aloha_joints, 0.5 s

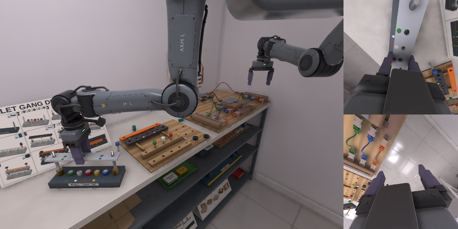R joints 30 -3 -4 74 -3 -104 9, 590 -188 256, 0 0 -100, 0 -100 0, 94. L joints -1 -5 84 95 7 -90 3, 67 609 110, 0 0 -100, 100 7 0, 44. Torso joints 786. Base. Camera -407 239 490, 91 8 -40, 8 -100 -2
[-0.011, -0.080, 1.465, 1.655, 0.127, -1.577, 0.049, 0.47, 0.515, -0.057, -0.072, 1.290, -0.060, -1.809, 0.149, 1.00, 0.786, 0.000, 0.000, 0.000]

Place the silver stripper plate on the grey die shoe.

[-0.005, -0.072, 1.471, 1.604, 0.125, -1.533, 0.045, 0.36, 0.515, -0.058, -0.072, 1.290, -0.060, -1.808, 0.150, 1.00, 0.786, 0.000, 0.000, 0.000]
